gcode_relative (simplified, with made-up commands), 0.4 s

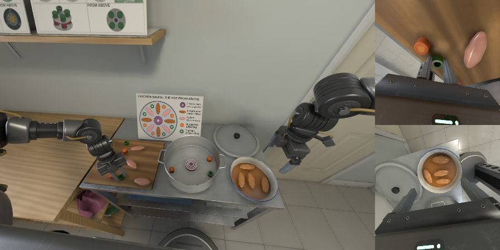R 439 -320 226, 0 0 -100, -100 2 0, 110. L 373 378 33, -19 -15 -97, 65 -76 0, 27. Base. Camera 132 8 665, 71 7 -70, 10 -99 0

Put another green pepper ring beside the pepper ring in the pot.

T2 G91 G1 X-0.6 Y-2.1 Z10.8 A0.0 B0.1 C-0.1 S18.6
